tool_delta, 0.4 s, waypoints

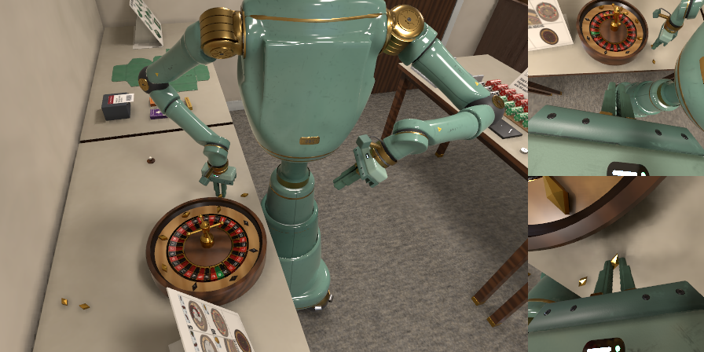R -134 886 848, 0 100 0, -97 0 23, 13. L 215 617 634, -66 75 1, 3 0 100, 4. Base. Camera 1754, 2 68 73, 100 -3 0

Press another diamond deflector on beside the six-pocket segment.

R506493429500500470487 L500500500500500500503 B500500500
